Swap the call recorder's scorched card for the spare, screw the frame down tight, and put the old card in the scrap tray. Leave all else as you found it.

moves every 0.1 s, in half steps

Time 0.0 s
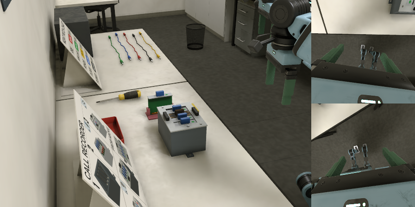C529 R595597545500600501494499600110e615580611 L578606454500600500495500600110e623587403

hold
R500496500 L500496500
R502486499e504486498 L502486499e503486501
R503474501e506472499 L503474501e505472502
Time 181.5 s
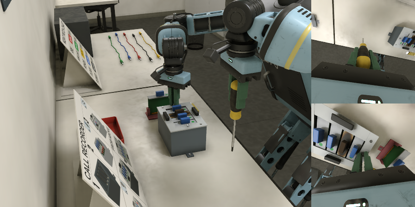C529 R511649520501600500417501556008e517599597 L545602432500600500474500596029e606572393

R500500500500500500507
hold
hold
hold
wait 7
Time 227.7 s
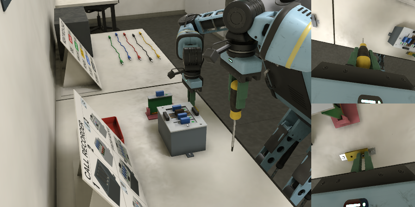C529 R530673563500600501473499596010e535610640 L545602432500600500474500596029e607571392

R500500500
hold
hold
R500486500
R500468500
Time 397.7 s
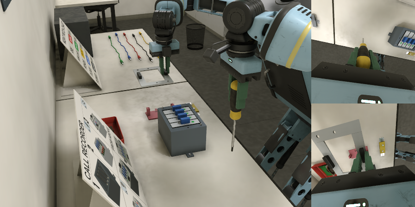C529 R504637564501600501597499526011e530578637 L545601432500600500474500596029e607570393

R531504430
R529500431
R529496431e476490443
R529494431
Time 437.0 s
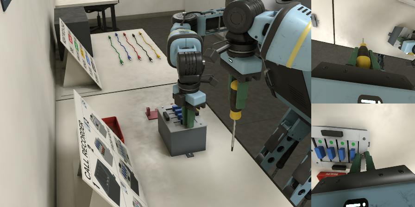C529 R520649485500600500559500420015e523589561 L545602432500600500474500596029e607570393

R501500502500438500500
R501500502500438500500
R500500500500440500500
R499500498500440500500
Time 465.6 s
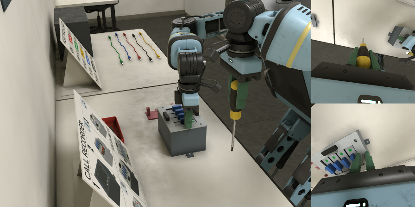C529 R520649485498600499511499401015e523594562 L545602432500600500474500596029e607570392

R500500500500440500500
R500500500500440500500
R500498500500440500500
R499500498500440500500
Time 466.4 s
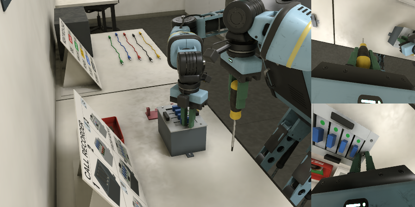C529 R520649485499600499583500444015e523593562 L545602432500600500474500596029e607570392

R500500500500438500500
R501500502500438500500
R501500502500440500500
R500500500500440500500
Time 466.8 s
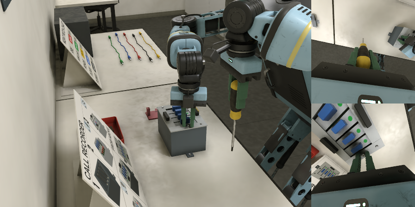C529 R520649485500600499599500488015e523592563 L545602432500600500474500596029e607570393

R500500500500440500500
R501500497500440500500
R500500500500440500500
R500500500500440500500
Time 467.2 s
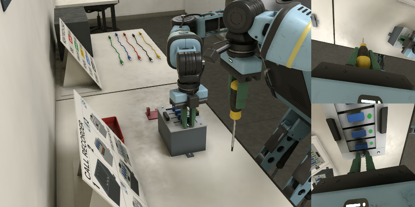C529 R520649485500600499592500539015e523592563 L545602432500600500474500596029e607570393

R500500500500454500500
R502500499500478500500
hold
hold
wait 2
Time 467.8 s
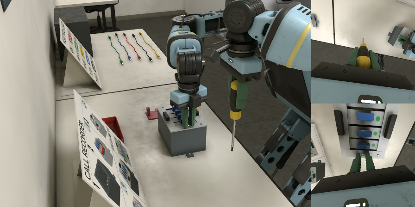C529 R520649484500600499585500553015e523592563 L545602432500600500474500596029e607570392

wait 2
R497500499500500500497
hold
R500500500500500500497
R503500501500500500497
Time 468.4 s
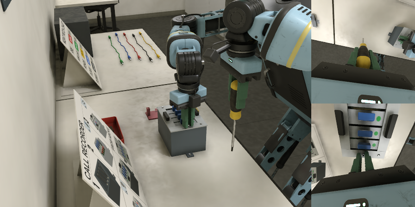C529 R520649484500600499585500553011e523592562 L545602432500600500474500596029e607570393

hold
R500500500500500500497
hold
hold
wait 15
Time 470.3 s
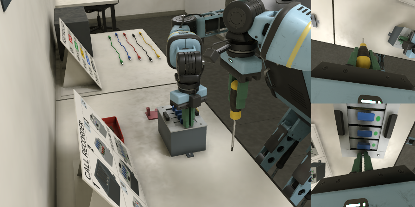C529 R520649484500600499585500553008e523592562 L545602432500600500474500596029e607570393

R500500500500518500500
R500500500500550500500
R500500500500570500500
R500500500500578500500
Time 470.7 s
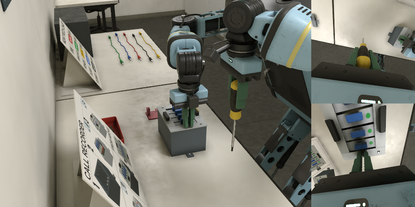C529 R520649484500600499597500524008e523592562 L545602432500600500474500596029e607570392

R500500500500578500500
R500500500500578500500
R500500500500578500500
R500500500500578500500
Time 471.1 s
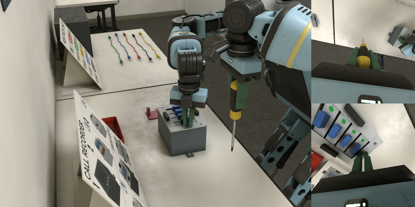C529 R520649485499600499596500471008e523593562 L545602432500600500474500596029e607570393

R500500500498578501500
R500500500498578501500
R500500500499578498500
R500500500499578498500
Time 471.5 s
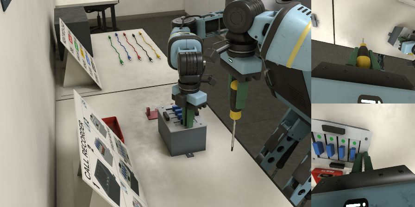C529 R520649485499600499557500418008e523594562 L545602432500600500474500596029e607570393

R500500500500578500500
R500500500500578500500
R500500500500578500500
R500500500500578500500
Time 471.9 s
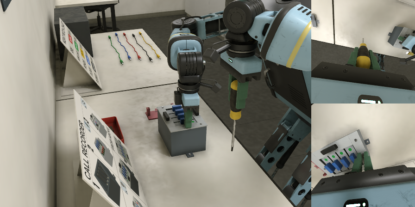C529 R520649485498600500501500400008e523595562 L545602432500600500474500596029e607570393

R500500500500578500500
R500500500498576501500
R500500500498578501500
R500500500500578500500
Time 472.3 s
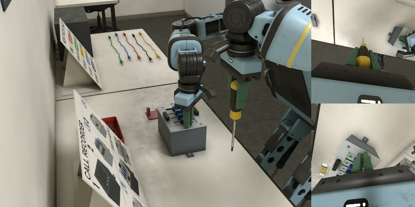C529 R520649485498600500444499417008e523596562 L545602432500600500474500596029e607570393

R500500500500578500500
R500500500500560500500
R500500500500528500500
hold
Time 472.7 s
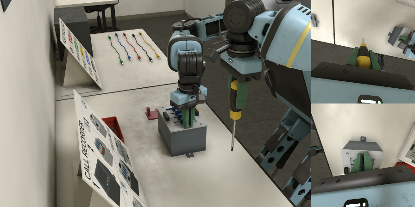C529 R521649485498600501415499447008e524597561 L545602432500600500474500596029e607570392

hold
R500500500500500500507
hold
hold
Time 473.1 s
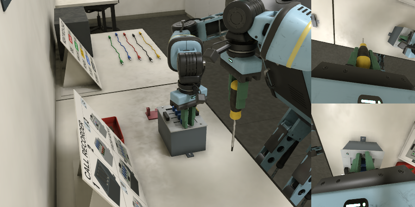C529 R521650485498600501415499447015e524597561 L545602432500600500474500596029e607570392

hold
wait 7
R500500500500486500500
R500500500500462500500
R500500500500444500500
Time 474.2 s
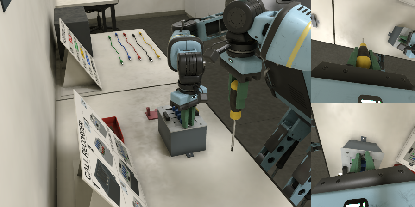C529 R521650485498600501423499436015e523596561 L545602432500600500474500596029e607570393

R500500500500440500500
R500500500500440500500
R500500500500440500500
R500500500501440502500
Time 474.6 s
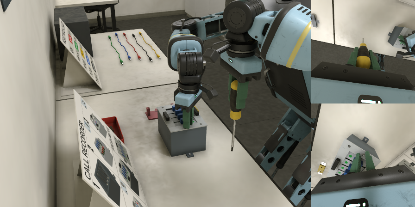C529 R520650485498600500460499408015e523596562 L545602432500600500474500596029e607570392

R500500500501440502500
R499500498500440500500
R499500498500440500500
R500500500500440500500
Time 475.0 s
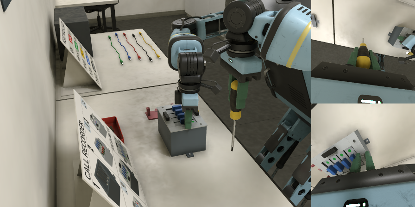C529 R520650485498600499505499400015e523595562 L545602432500600500474500596029e607570392

R501500502500438500500
R500500500502438499500
R500500500502440499500
R500500500500440500500
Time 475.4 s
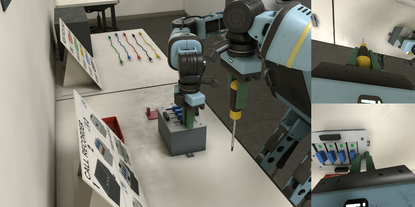C529 R520650485499600499550500413015e523594562 L545602432500600500474500596029e607570393

R500500500500440500500
R499498498500440500500
R499498498500440500500
R500500500500440500500
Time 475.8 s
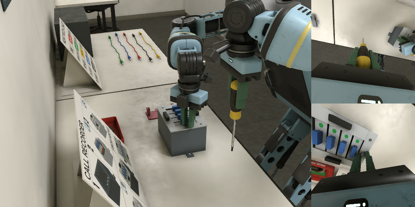C529 R520649485499600498583500444015e523593562 L545602432500600500474500596029e607570393

R500502500500438500500
R500500500500438500500
R501500502500440500500
R501500502500440500500
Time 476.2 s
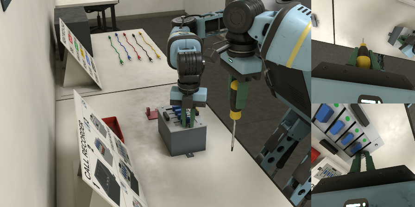C529 R520649484500600498598500482015e523593563 L545602432500600500474500596029e607570393

R500500500500440500500
R500500500500440500500
R500500500500440500500
R501500502501440502500
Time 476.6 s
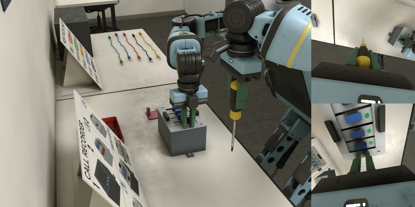C529 R520649484501600498594500534015e522593563 L545602432500600500474500596029e607570392

R500500500501454502500
R500500500500478500500
hold
R500500500
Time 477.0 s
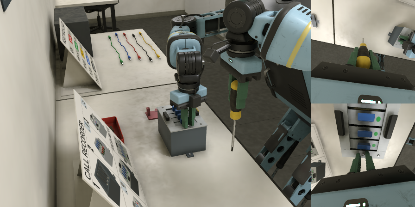C529 R520649485500600499585501553015e522592563 L545602432500600500474500596029e607570392

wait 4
R500500500500500500497
hold
R500500500500500500497
R500500500500500500497
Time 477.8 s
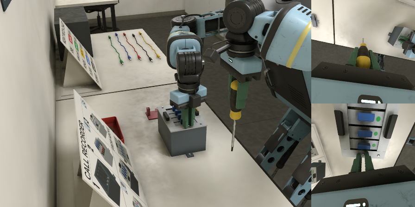C529 R520649484500600498585501553011e523592563 L545602432500600500474500596029e607570393

hold
R500500500500500500497
hold
hold
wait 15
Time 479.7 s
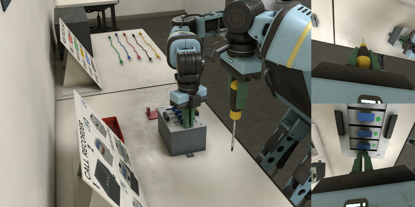C529 R520649484500600499585500553008e523592563 L545602432500600500474500596029e607570393

R500500500500518500500
R499500498500550500500
R499500498500570500500
R499500498498578501500
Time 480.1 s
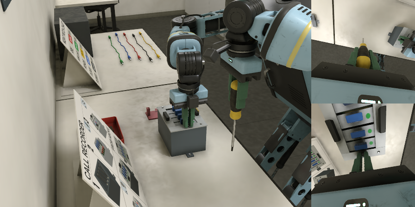C529 R520649485500600499597500523008e523593562 L545601432500600500474500596029e607570393

R500500500498578501500
R500500500500578500500
R500500500500578500500
R500500500498578501500
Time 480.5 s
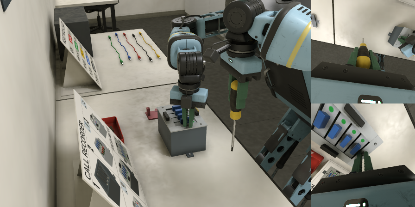C529 R520650485499600499593501464008e523593562 L545602432500600500474500596029e607570392

R500500500497578499500
R500500500499578498500
R500500500500578500500
R500500500500578500500
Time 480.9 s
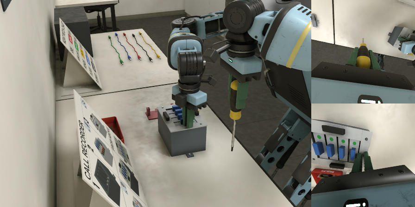C529 R520650485499600498563500422008e523594562 L545602432500600500474500596029e607570392

R500500500500578500500
R500500500500578500500
R500500500500578500500
R500500500500578500500
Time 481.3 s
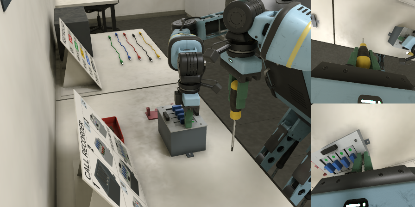C529 R520650485498600500501500400008e523595562 L545602432500600500474500596029e607570392

R500500500498578501500
R500500500498578501500
R500500500500578500500
R500500500499578498500
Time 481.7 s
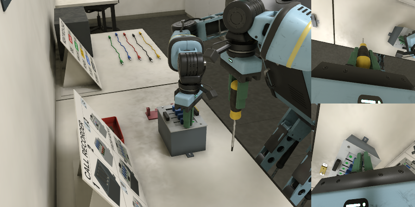C529 R521650485498600501444499417008e523597561 L545602432500600500474500596029e607570392

R500500500499578498500
R500500500500560500500
R500500500500528500500
hold
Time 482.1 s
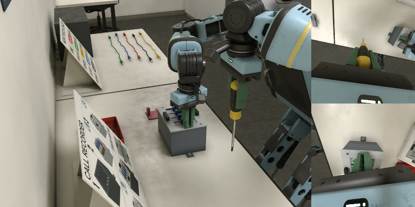C529 R521650485498600501415499447008e524598561 L545602432500600500474500596029e607570393

hold
R500500500500500500507
hold
hold
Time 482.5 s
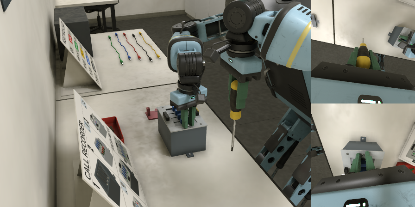C529 R521650485499600501415499447015e524598561 L545602432500600500474500596029e607570392

hold
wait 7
R500500500500486500500
R500500500500462500500
R500500500500444500500
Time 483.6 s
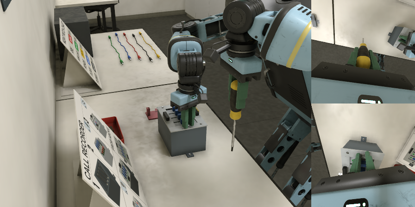C529 R521650485499600501420499440015e524597561 L545602432500600500474500596029e607570393

R500500500500440500500
R500500500500440500500
R500500500500440500500
R500500500500440500500
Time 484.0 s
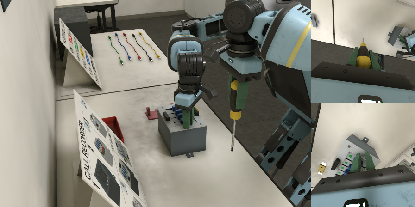C529 R520650485498600500460499409015e523597561 L545602432500600500474500596029e607570392

R500500500501440502500
R500498500501440502500
R500498500500440500500
R500500500500440500500
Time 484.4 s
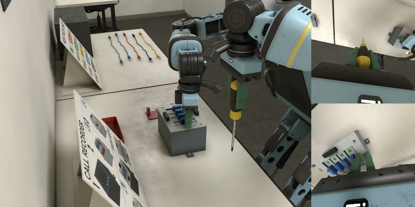C529 R520649485498600499505500400015e523595562 L545602432500600500474500596029e607570392

R498502501500438500500
R498500501500438500500
R500500500500440500500
R502500499500440500500
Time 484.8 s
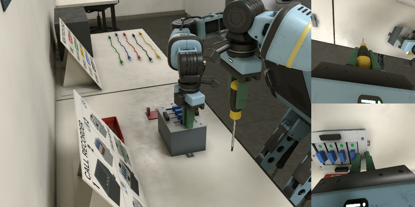C529 R520650485498600499545500410015e523595562 L545602432500600500474500596029e607570393

R500500500502440499500
R500500500501440502500
R500500500501440502500
R500500500500440500500
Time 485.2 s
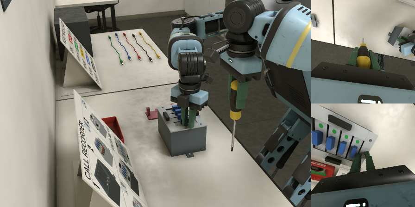C529 R520650485498600499583501444015e523594562 L545602432500600500474500596029e607570392

R499500498500440500500
R499500498500440500500
R500498500500440500500
R500500500500440500500
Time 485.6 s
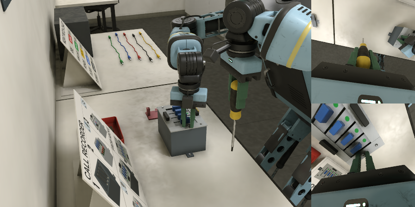C529 R520650484499600498599501487015e523593563 L545602432500600500474500596029e607570393

R500500500500440500500
R501500502502440499500
R501500502502440499500
R500500500500440500500
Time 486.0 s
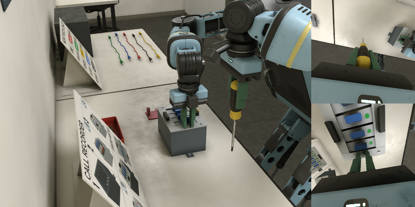C529 R520650485500600499594500533015e523593563 L545602432500600500474500596029e607570393

R500500500500454500500
R500500500500478500500
hold
hold
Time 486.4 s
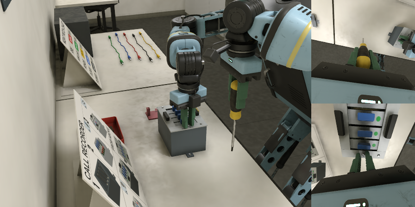C529 R520649484500600498585501553015e523593563 L545602432500600500474500596029e607570393

hold
R503500501
hold
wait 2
R500500500500500500497
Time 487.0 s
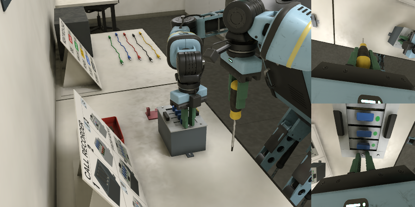C529 R520649484500600498585501552015e522593563 L545602432500600500474500596029e607570393

hold
R500500500500500500497
R500500500500500500497
hold
